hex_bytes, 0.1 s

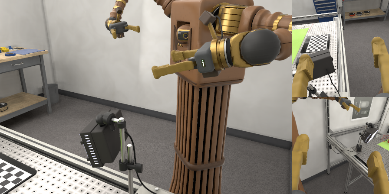R -89 110 1107, 42 9 -90, -90 19 -40, 100. L 53 134 579, -83 26 49, 47 -15 87, 100. Camera 543, 0 36 93, 100 0 0

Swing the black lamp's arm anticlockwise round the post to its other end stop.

8008008008008008000007FD6FF83D838729848000
